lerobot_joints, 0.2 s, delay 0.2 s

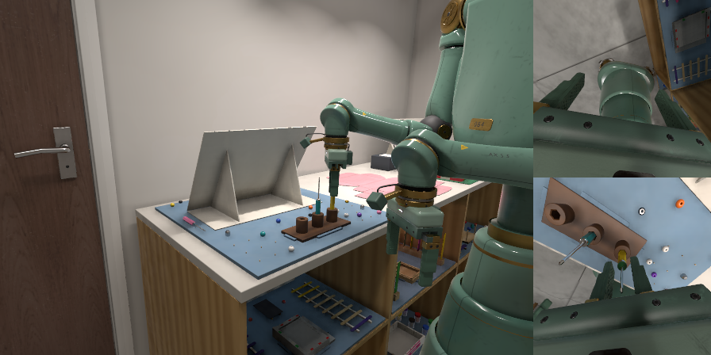R joints 9 -4 -2 97 128 132 -36, 388 -208 908, 0 0 -100, -19 -98 -1, 26. L joints 5 0 -27 91 40 -115 65, 334 100 848, 0 0 -100, 0 -100 0, 110. Torso joints 494. Base. Camera 657 617 1142, -9 -97 -23, -100 10 0
{"right_j1.pos": 9.3, "right_j2.pos": -3.7, "right_j3.pos": -2.3, "right_j4.pos": 97.3, "right_j5.pos": 128.4, "right_j6.pos": 132.1, "right_j7.pos": -35.5, "right_grip.pos": 24, "left_j1.pos": 5.3, "left_j2.pos": 0.3, "left_j3.pos": -27.0, "left_j4.pos": 90.9, "left_j5.pos": 40.0, "left_j6.pos": -115.1, "left_j7.pos": 65.2, "left_grip.pos": 100, "t1.pos": 494.3, "forward.pos": 0.0, "left.pos": 0.0, "turn_left.pos": 0.0}

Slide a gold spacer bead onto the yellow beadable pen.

{"right_j1.pos": 8.0, "right_j2.pos": -2.4, "right_j3.pos": -3.9, "right_j4.pos": 99.7, "right_j5.pos": 128.5, "right_j6.pos": 134.1, "right_j7.pos": -35.2, "right_grip.pos": 24, "left_j1.pos": 5.2, "left_j2.pos": 0.2, "left_j3.pos": -26.9, "left_j4.pos": 91.2, "left_j5.pos": 40.1, "left_j6.pos": -115.5, "left_j7.pos": 65.3, "left_grip.pos": 100, "t1.pos": 493.2, "forward.pos": 0.0, "left.pos": -0.1, "turn_left.pos": 0.0}
